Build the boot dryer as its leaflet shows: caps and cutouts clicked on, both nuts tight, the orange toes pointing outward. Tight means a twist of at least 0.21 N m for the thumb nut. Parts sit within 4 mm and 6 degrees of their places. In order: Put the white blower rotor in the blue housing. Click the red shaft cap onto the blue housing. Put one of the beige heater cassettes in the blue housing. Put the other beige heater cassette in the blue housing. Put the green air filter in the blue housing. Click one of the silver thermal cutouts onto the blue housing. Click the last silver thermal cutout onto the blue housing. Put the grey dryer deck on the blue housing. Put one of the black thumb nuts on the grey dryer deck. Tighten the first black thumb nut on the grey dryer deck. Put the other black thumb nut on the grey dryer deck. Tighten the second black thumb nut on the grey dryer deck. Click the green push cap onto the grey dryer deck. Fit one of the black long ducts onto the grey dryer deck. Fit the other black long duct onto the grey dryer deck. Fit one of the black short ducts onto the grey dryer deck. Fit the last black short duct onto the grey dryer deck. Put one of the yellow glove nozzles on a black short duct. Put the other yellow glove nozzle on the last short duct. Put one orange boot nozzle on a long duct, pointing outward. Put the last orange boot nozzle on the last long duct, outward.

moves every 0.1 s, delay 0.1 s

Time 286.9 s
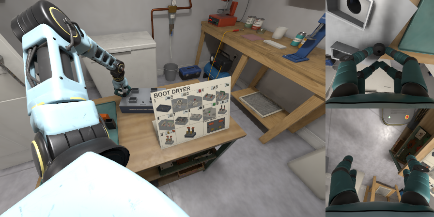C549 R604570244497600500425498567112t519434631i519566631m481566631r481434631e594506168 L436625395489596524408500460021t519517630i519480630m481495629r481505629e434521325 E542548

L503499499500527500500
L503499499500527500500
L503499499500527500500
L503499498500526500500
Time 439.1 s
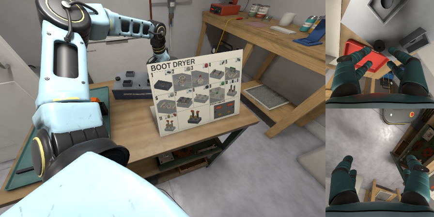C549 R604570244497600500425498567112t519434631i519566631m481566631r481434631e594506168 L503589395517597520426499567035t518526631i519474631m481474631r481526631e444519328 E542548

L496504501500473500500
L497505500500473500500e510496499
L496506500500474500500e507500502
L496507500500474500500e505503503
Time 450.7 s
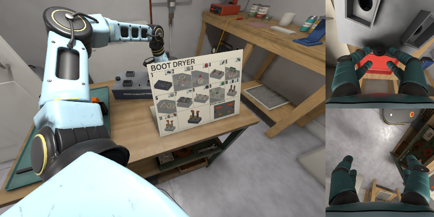C549 R604570244497600500425498567112t519434631i519566631m481566631r481434631e594506168 L504592394523597511459499591035t518525631i519474631m481474631r481525631e442525330 E542548

hold
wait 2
L500499499t500498500i500504500m500503500r500497500
L501500499t500492498i500514496m500513497r500488497
Lt500497499i500506499m500505499r500495499
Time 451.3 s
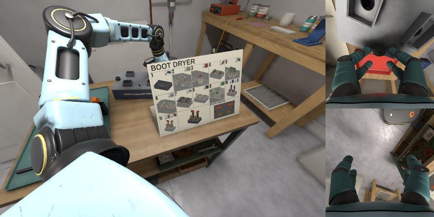C549 R604570244497600500425498567112t519434631i519566631m481566631r481434631e594506168 L504592394523597512457499590032t518525631i519476631m481476631r481524631e442524330 E542548

Lt500490497i500515495m500515495r500486495
Lt500503502i500497501m500495502r500505502
L499499500i500497501m500501502r500500502
Lm500499503r500501503
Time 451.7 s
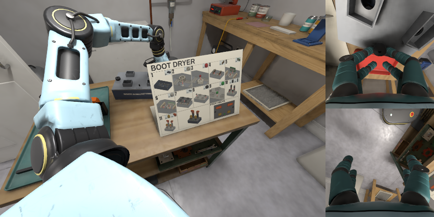C549 R604570244497600500425498567112t519434631i519566631m481566631r481434631e594506169 L504592394523597512457499590025t518521630i519479630m481484629r481516629e443525330 E542548

Lt500502500
Lm500504500r500496500
Lm500505500r500496500
Lm500505500r500496500
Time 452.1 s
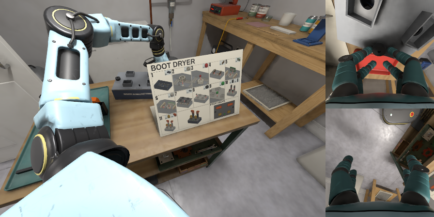C549 R604570244497600500425498567112t519434631i519566631m481566631r481434631e594506168 L504592394523597512457499590030t518524631i519477631m481485631r481515631e443524330 E542548

Lm500505500r500496500
Lm500505500r500496500
Lm500505500r500496500
Lm500505500r500496500
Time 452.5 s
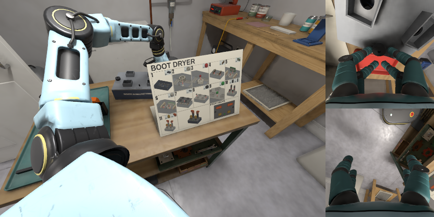C549 R604570244497600500425498567112t519434631i519566631m481566631r481434631e594506168 L504592394523597512457499590030t518524631i519477631m481491631r481511631e443524330 E542548

Lm500504500r500496500
Lm500503500r500496500
Lt500495499i500508498m500507497r500493497
Lt500483494i500525490m500524486r500477487
Lt500496500i500500501m500502499r500497500
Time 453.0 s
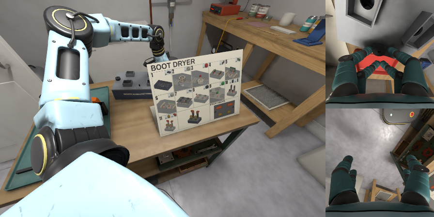C549 R604570244497600500425498567112t519434631i519566631m481566631r481434631e594506168 L504592394523597512457499590029t518523631i519478631m481494632r481507631e443524330 E542548

Lt500501501i500502500m500503499r500497499
L499499499501503500500t500490497i500520493m500520489r500481490
L500500499501507500500t500478490i500536480m500534475r500467476
L501500498501511500500t500473485i500542472m500539466r500461467
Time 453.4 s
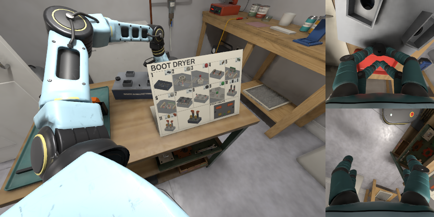C549 R604570244497600500425498567112t519434631i519566631m481566631r481434631e594506169 L504592394523597512458499591022t518518630i519480631m481496631r481506631e443525330 E542548

L500500498500513500500t500474487i500541473r500462468
L500499498500515500500t500474487i500542473m500539467r500461468
L500499498500515500500
L500499498500513500500
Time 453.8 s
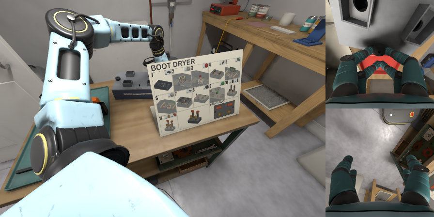C549 R604570244497600500425498567112t519434631i519566631m481566631r481434631e594506169 L505592394525597508471499596020t518517629i519481631m481496631r481506630e443526331 E542548

hold
hold
hold
hold
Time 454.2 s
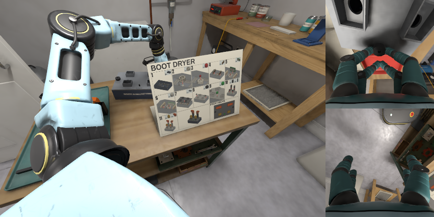C549 R604570244497600500425498567112t519434631i519566631m481566631r481434631e594506168 L505592393525597506479499598020t518517629i519481631m481496631r481506630e443526331 E542548

hold
L500500499501504500500
L500500498501507500500
L500500498500510500500
L500500498500511500500
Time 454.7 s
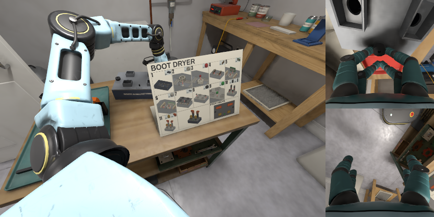C549 R604570244497600500425498567112t519434631i519566631m481566631r481434631e594506169 L505593393526596505483499599020t518517629i519481631m481496631r481506630e443527331 E542548

L500500498500511500500
L500500498500511500500
L500500498
L500500498501506500500
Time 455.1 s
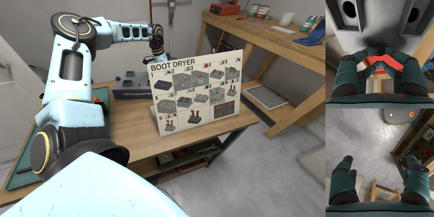C549 R604570244497600500425498567112t519434631i519566631m481566631r481434631e594506169 L505593392526597502494500600020t519517629i519481631m481496631r481506630e444527332 E542548

hold
hold
L500500499500501500500
hold
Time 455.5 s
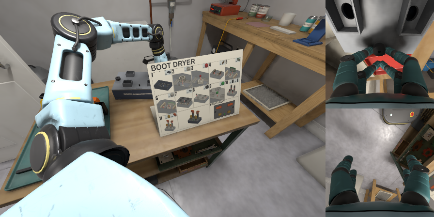C549 R604570244497600500425498567112t519434631i519566631m481566631r481434631e594506168 L505593392526597502497499600020t519517629i519481631m481496631r481506630e444528332 E542548

hold
L500500498500504500500
L500500498500508500500
L500500498500511500500
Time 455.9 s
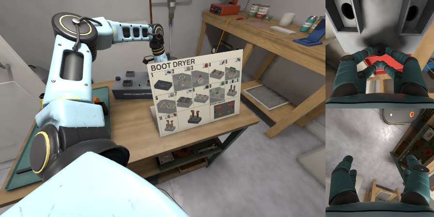C549 R604570244497600500425498567112t519434631i519566631m481566631r481434631e594506169 L505593392526597501498499600020t519517629i519481631m481496631r481506630e444528332 E542548

L500500498500512500500t499475488i501542472
hold
hold
L499500499501503499500
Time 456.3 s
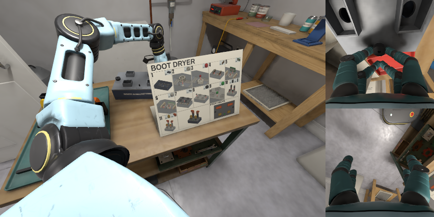C549 R604570244497600500425498567112t519434631i519566631m481566631r481434631e594506169 L505593392526597498508500600020t519517629i519481631m481496631r481506630e445528332 E542548

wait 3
Lt500481492i501534481m500532477r500469478
L500499499t500493498i500513496m500512494r500488494
Lt500501500i500499500m500499500r500501500
Lt500503500i500497500m500497500r500503500
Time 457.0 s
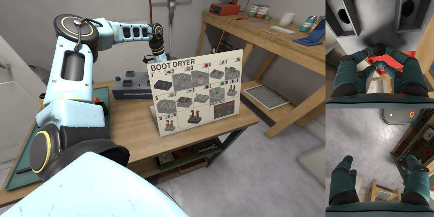C549 R604570244497600500425498567112t519434631i519566631m481566631r481434631e594506169 L505592392526596498509499600021t519518630i519480631m481496631r481506631e444528332 E542548

Lt500505500i500495500m500495500r500505500
Lt500512501i500490500m500480500r500517500
Li500489500r500517500
Lt500504501i500490500
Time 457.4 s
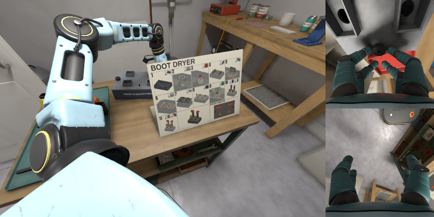C549 R604570244497600500425498567112t519434631i519566631m481566631r481434631e594506168 L505592392527596498510499600036t519526630i519474631m481485632r481516631e444528332 E542548

Lt500498501i500493500
Li500499500
Li500502500
Li500505500
L499500499500499500500t500497500i500505500m500502500r500498500
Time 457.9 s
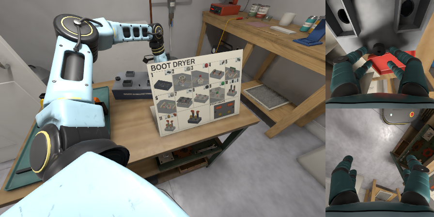C549 R604570244497600500425498567112t519434631i519566631m481566631r481434631e594506168 L505592392527596499510499600044t519527631i519467631m481474631r481526631e444528332 E542548

L499499500500493500500i500505500
L499499501500488500500i500505500
L500499501500488500500i500505500
Li500504500
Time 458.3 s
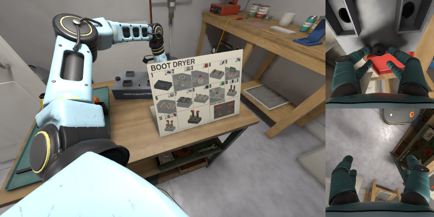C549 R604570244497600500425498567112t519434631i519566631m481566631r481434631e594506168 L505592392527596500504499600036t519524631i519472631m481476631r481524631e444528332 E542548

hold
hold
hold
Lt500494500i500505500m500506500r500495500
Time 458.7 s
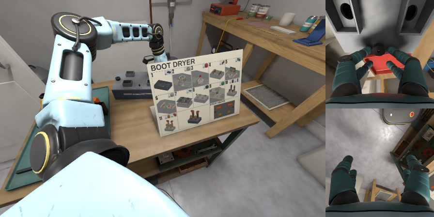C549 R604570244497600500425498567112t519434631i519566631m481566631r481434631e594506168 L505592392526596502498499600032t519524631i519476631m481476631r481524631e444527332 E542548

hold
Lt500494500i500505500m500506500
Lt500494500i500500499m500506500r500495500
Lt500499499m500506499r500496500
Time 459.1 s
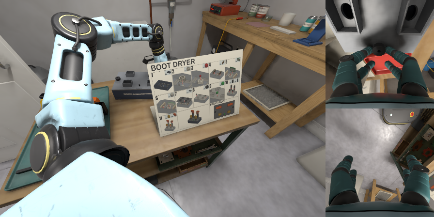C549 R604570244497600500425498567112t519434631i519566631m481566631r481434631e594506168 L505592392526596502498499600025t519519632i519478632m481481631r481520631e444527332 E542548

Li500500499m500506499r500496500
Lm500506500r500496500
Li500500501r500496500
Lm500504500r500496500
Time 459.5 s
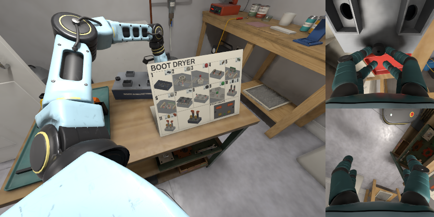C549 R604570244497600500425498567112t519434631i519566631m481566631r481434631e594506168 L505592392526596502498499600025t519519631i519477631m481488631r481515631e444527332 E542548

Lt500501500m500505500r500496500
Lm500505500r500496500
Li500500499m500505500r500496500
Lr500496500
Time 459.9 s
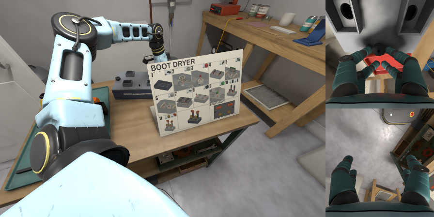C549 R604570244497600500425498567112t519434631i519566631m481566631r481434631e594506168 L505592392526596502498499600026t519519631i519477632m481493631r481510631e444527332 E542548

Lr500495500
Lr500495500
Lt500494499i500510498m500510496r500491496
Lt500483493i500527489m500526484r500476485
Lt500498500i500499500m500502499r500497499
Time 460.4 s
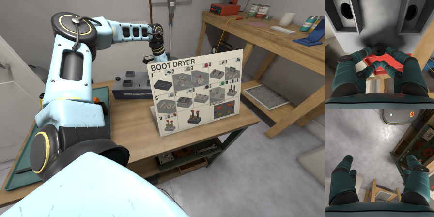C549 R604570244497600500425498567112t519434631i519566631m481566631r481434631e594506168 L505592392526596502498499600025t519519631i519477631m481494632r481507632e444527332 E542548

Lt500491496i500516494m500517490r500482491
Lt500480491i500531485m500531478r500468479
Lt500473485i500542474m500540465r500460466
Lm500539466r500461467
Lm500539466r500461467
hold
L499499498500503500500
L499499497500507500500
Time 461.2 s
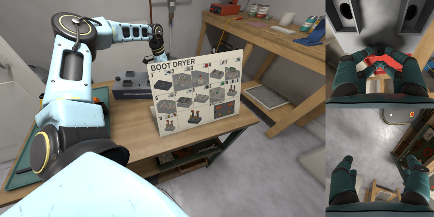C549 R604570244497600500425498567112t519434631i519566631m481566631r481434631e594506168 L505593392527596501498499600020t519516629i519480630m481496631r481505631e444528332 E542548

L499499497500511500500
L499499497500512500500
L499499496500513500500
L499499496500512500500
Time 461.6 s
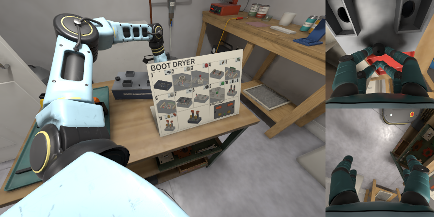C549 R604570244497600500425498567112t519434631i519566631m481566631r481434631e594506168 L505593392527596498508499600020t520516629i519479630m481496631r481505631e444528332 E542548

L499499497500510500500
hold
hold
hold
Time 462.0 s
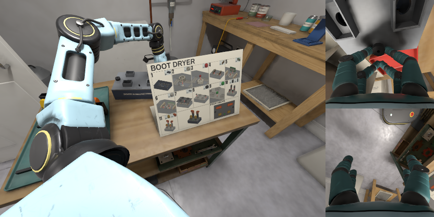C549 R604570244497600500425498567112t519434631i519566631m481566631r481434631e594506168 L505593391527596496518499598020t520516629i519479630m481496631r481505631e445529332 E542548

hold
L499499498501503501500
L499499497501507501500
L499499497501510501500
L498499497500511500500
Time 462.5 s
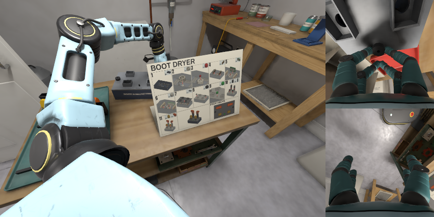C549 R604570244497600500425498567112t519434631i519566631m481566631r481434631e594506168 L505593391526596495521499598020t520516629i519479630m481496631r481505631e445529332 E542548

L498499497500511500500
L498499498500511500500
hold
hold
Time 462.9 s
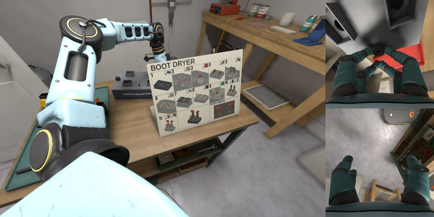C549 R604570244497600500425498567112t519434631i519566631m481566631r481434631e594506168 L505593391525596492532499595020t520516629i519479630m481496631r481505631e446529333 E542548

L498499499500503500500
Lt498475487i501541474
hold
Li501541474
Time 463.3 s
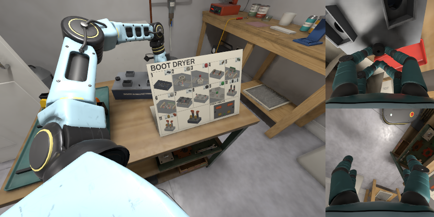C549 R604570244497600500425498567112t519434631i519566631m481566631r481434631e594506168 L505593391525596491534499594020t519516629i519479630m481496631r481505631e447530333 E542548

L499499499i501541474
L499499498501504500500i501541474
L499499498501507500500i501541473
L499499497500510500500i501541473
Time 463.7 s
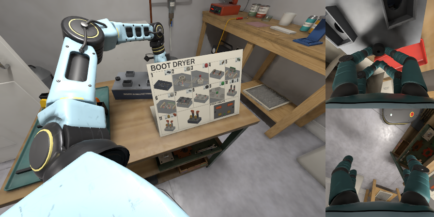C549 R604570244497600500425498567112t519434631i519566631m481566631r481434631e594506168 L505593391525596491536499593020t519516629i519479630m481496631r481505631e447530333 E542548

L499499497500511500500i501541473
L498499497500512500500i501541473
L498499497500511500500i501541473
L499499497500509500500i501541473
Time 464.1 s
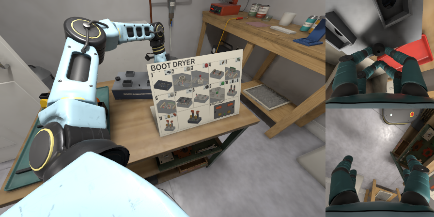C549 R604570244497600500425498567112t519434631i519566631m481566631r481434631e594506168 L505593390524596489545499589020t519516629i519479630m481496631r481505631e448530333 E542548

L499499498i501541473
Li501541473
Li501541473
L499499498501501500500i501541473
